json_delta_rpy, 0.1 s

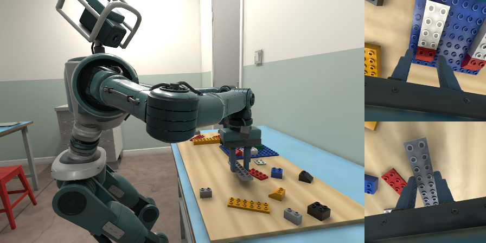R 410 -342 52, 0 0 -100, -98 20 0, 31. L 516 -88 51, 0 0 -100, -16 -99 0, 43. Base. Camera 80 -852 325, 28 94 -21, 95 -30 -5

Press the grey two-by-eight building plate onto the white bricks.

{"right": {"position": {"x": 14.3, "y": 17.5, "z": 2.8}, "rotation": {"roll": 0.0, "pitch": 0.0, "yaw": 0.3}, "grip": 0.01}, "left": {"position": {"x": -8.0, "y": 20.7, "z": 6.6}}}
